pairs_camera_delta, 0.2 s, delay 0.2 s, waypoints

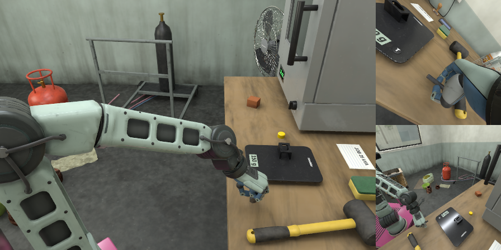R 175 195 768, 4 83 56, 99 5 -13, 1, tips 15 29 90, 15 47 91, 6 37 54, -8 35 48, -18 35 44. Camera 626, -3 -83 -55

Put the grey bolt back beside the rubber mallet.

position x=-2 y=+33 z=+17 rotation rx=+0.0 ry=+0.4 rz=+0.3 grip=-1 thumb thumb_x=+1 thumb_y=+4 thumb_z=-2 index index_x=+1 index_y=-3 index_z=-2 middle middle_x=+0 middle_y=+0 middle_z=+0 ring ring_x=+1 ring_y=-2 ring_z=+1 little little_x=+0 little_y=+0 little_z=+0
